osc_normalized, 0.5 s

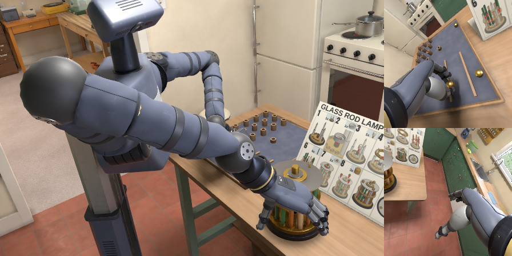R 413 -372 340, 0 0 -100, 100 0 0, 96, tips 15 -12 123, 21 106 124, 4 106 125, -13 107 122, -28 104 102. L 356 271 65, 0 0 -100, -69 -72 0, 14, tips 15 -29 124, 24 -58 125, 6 -58 125, -10 -42 57, -22 -41 52. Base. Camera 287 -917 892, -8 87 -49, 99 3 -11

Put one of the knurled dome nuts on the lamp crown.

[0.000, 0.000, 0.000, 0.000, 0.000, 0.000, -1.00, 0.000, 0.000, 0.000, 0.000, 0.000, 0.000, 0.000, 0.000, 0.000, 0.000, 0.000, 0.000, 0.000, 0.000, 0.000, 0.105, -0.234, 0.371, -0.003, -0.004, 0.128, 1.00, 0.000, 0.000, 0.000, 0.000, 0.000, 0.000, 0.000, 0.000, 0.000, -0.001, -0.006, -0.005, -0.003, -0.002, -0.007, 0.000, 0.000, 0.000]
